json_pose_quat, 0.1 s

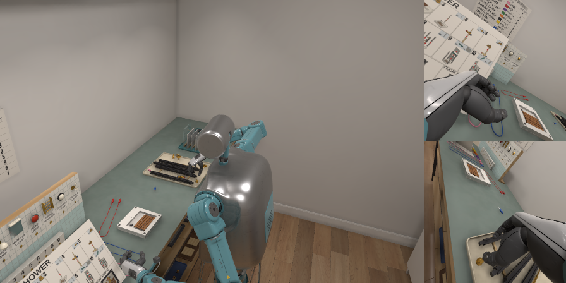R 376 -401 75, 0 0 -100, 79 61 0, 23, tips 15 20 124, 15 73 125, 6 43 74. L 348 303 111, 36 -89 -26, -93 -38 0, 31, tips 15 -23 125, 21 -70 125, 4 -70 125. Base. Camera -212 1084 1125, 28 -84 -46, -94 -34 6
{"right": {"position": [0.376, -0.401, 0.075], "rotation": [0.001, -0.440, -0.898, -0.001], "gripper": 0.023, "thumb": [0.015, 0.020, 0.124], "index": [0.015, 0.073, 0.125], "middle": [0.006, 0.043, 0.074]}, "left": {"position": [0.348, 0.303, 0.111], "rotation": [0.340, 0.659, -0.442, 0.505], "gripper": 0.031, "thumb": [0.015, -0.023, 0.125], "index": [0.021, -0.070, 0.125], "middle": [0.004, -0.070, 0.125]}, "base": [0.000, 0.000, 0.000]}

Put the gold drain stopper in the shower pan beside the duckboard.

{"right": {"position": [0.371, -0.421, 0.071], "rotation": [0.001, -0.421, -0.907, 0.000], "gripper": 0.018, "thumb": [0.015, 0.024, 0.124], "index": [0.015, 0.070, 0.125]}, "left": {"thumb": [0.016, -0.023, 0.125], "middle": [0.004, -0.069, 0.125]}}
